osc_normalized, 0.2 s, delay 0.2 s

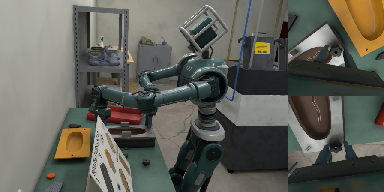R 315 30 97, 0 0 -100, 22 -98 0, 47. L 580 110 96, 1 0 -100, 79 -62 1, 47. Base. Camera 379 1345 697, -2 -95 -31, -100 0 6

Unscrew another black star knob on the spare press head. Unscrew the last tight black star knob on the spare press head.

[0.001, -0.001, -0.005, 0.002, 0.001, -0.636, 0.15, -0.001, 0.002, -0.003, 0.014, -0.004, -0.638, 0.15, 0.000, 0.000, 0.000]
